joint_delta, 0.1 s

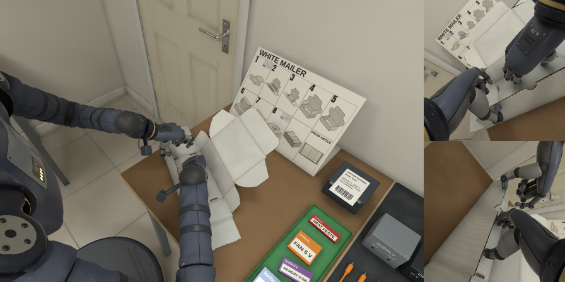R joints 40 36 -64 108 46 -50 -25, 488 -42 820, 36 -3 -93, 16 99 3, 69, tips 15 5 124, 21 88 126, 4 90 125, -12 90 122, -27 91 108. L joints 27 27 -53 122 3 -84 51, 474 66 865, 15 -2 -99, -98 16 -15, 35, tips 15 -13 111, 15 -81 112, 6 -44 74, -10 -40 66, -22 -39 60. Torso joints 703. Base. Camera 244 -478 1569, 37 55 -75, 84 -55 1

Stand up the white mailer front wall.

R492499493477507515487485t511505500i502494500m500500500r500500500l500500501 L523555525514626552418504t500503505i500497503r500500500l500500500 T499 B500500500
